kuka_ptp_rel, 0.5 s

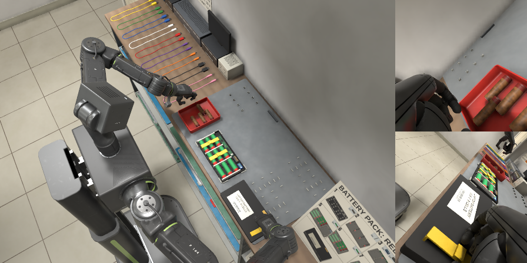R joints 85 77 -114 93 134 -57 -96, 408 -356 36, 0 4 -100, 5 100 4, 15, tips 14 20 91, 14 59 92, 6 37 62, -9 34 55, -18 32 50. L joints 99 81 -124 136 29 -51 73, 430 270 102, 10 -1 -99, -99 10 -10, 13, tips 14 -21 90, 14 -57 92, 5 -36 62, -9 -34 55, -18 -32 50. Torso joints 710. Base. Camera 103 -617 1370, 19 49 -85, 88 -47 -7

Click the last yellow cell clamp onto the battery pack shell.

R: GRIP(4.5)
R: SET_thumb({thumb_x 0.5, thumb_y 2.5, thumb_z 0.0})
R: SET_index({index_x 0.6, index_y -7.6, index_z 0.1})
L: GRIP(12.4)
